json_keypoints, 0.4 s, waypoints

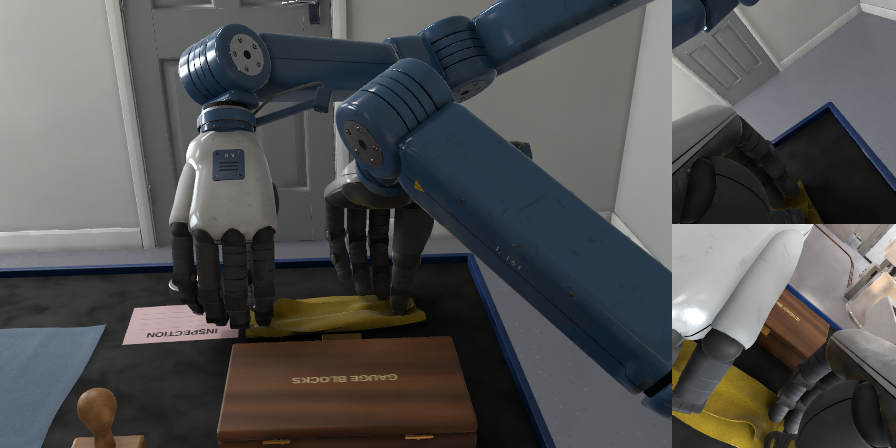R 786 151 22, 0 0 -100, -5 100 0, 10, tips 21 51 176, 30 82 178, 6 83 178, -18 84 173, -39 87 155. L 621 129 22, 0 1 -100, -4 100 1, 11, tips 21 -50 176, 29 -82 178, 6 -83 178, -18 -84 172, -39 -87 155. Camera 702 853 453, -1 -90 -43, -100 3 -2
{"right": {"points": [785.5, 150.3, 141.7, 786.5, 135.8, 21.7, 784.9, 165.7, 21.8], "thumb": [21.2, 51.5, 176.1], "index": [29.5, 82.3, 177.7], "middle": [5.7, 83.0, 178.0], "ring": [-17.5, 83.8, 172.6], "little": [-39.5, 86.6, 154.9]}, "left": {"points": [621.6, 128.2, 141.6, 620.9, 144.9, 21.8, 622.1, 113.9, 21.5], "thumb": [21.2, -50.1, 176.5], "index": [29.5, -82.2, 177.9], "middle": [5.8, -82.7, 177.9], "ring": [-17.5, -84.4, 172.5], "little": [-38.9, -87.0, 155.1]}}

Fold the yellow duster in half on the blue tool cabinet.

{"right": {"points": [785.9, 144.6, 141.3, 787.3, 121.8, 21.2, 784.7, 168.7, 21.5], "thumb": [21.0, 40.4, 176.4], "index": [29.6, 92.3, 177.9], "middle": [5.7, 89.6, 177.8], "ring": [-17.5, 89.9, 172.6], "little": [-39.5, 92.8, 154.9]}, "left": {"points": [622.2, 122.6, 140.5, 621.3, 146.3, 20.7, 623.0, 100.8, 20.3], "thumb": [21.2, -41.6, 176.3], "index": [30.5, -91.7, 177.6], "middle": [5.8, -89.2, 177.8], "ring": [-17.5, -89.5, 172.5], "little": [-38.9, -92.1, 155.1]}}
